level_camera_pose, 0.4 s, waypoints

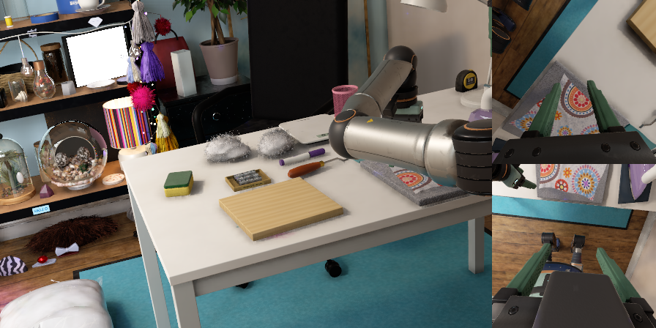R 493 312 1281, 0 100 0, 95 0 30, 80. L 284 559 1361, 0 100 2, -90 -1 43, 45. Camera 1396, -5 36 93, 99 13 0
R623578570500600500595500530080 L571640590500600502410499543045

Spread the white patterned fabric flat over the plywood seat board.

L579643595500600499415501552045
